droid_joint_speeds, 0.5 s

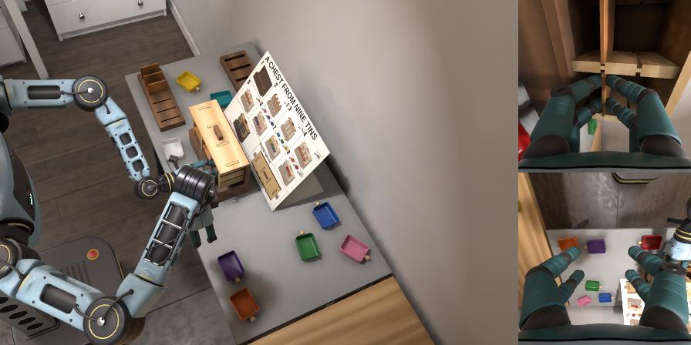R joints 102 56 -79 96 99 -110 -48, 472 -278 291, 0 0 -100, 0 100 0, 60, tips 19 -38 131, 19 38 131, -19 38 131, -19 -38 131. L joints 83 -2 -123 78 6 -78 -58, 617 -44 106, 98 1 -19, 19 0 98, 0, tips 19 7 129, 19 -7 131, -19 -7 130, -19 7 130. Torso joints 655. Base. Camera 341 -724 1352, 27 43 -86, 91 -41 8

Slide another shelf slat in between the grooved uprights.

[0.00, 0.01, 0.00, 0.01, 0.00, 0.00, 0.01, 0.46, 0.000, 0.000, 0.000, 0.000, 0.000, 0.000, 0.000, 0.000, 0.000, 0.000, 0.000, 0.000, 0.00, 0.00, 0.00, 0.01, 0.00, -0.01, 0.00, 0.94, 0.000, 0.048, 0.022, 0.000, -0.077, 0.051, 0.000, -0.072, 0.048, 0.000, 0.072, 0.047, 0.000, -0.001, 0.000, 0.000]
